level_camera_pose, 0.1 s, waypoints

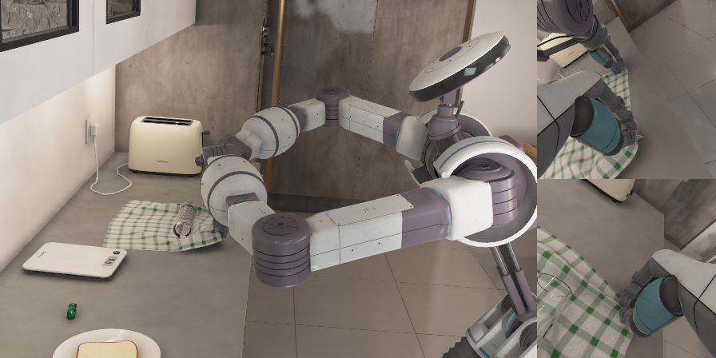R -81 708 2026, 0 100 0, 6 0 100, 0, tips 23 54 149, 29 72 152, 6 73 152. L -79 664 1767, -1 100 3, 7 3 -100, 0, tips 23 -50 152, 32 -66 155, 6 -61 152. Camera 726, 2 28 96, 100 -7 0
R480677756500600500506500600000t500500500i500500500m500500500 L480666692499600503507503400000t500500500i500500500m500500500

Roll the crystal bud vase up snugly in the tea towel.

R480678756500600499506501600000t501507498i500492498m500498500 Lt502477491i497518492m501504498
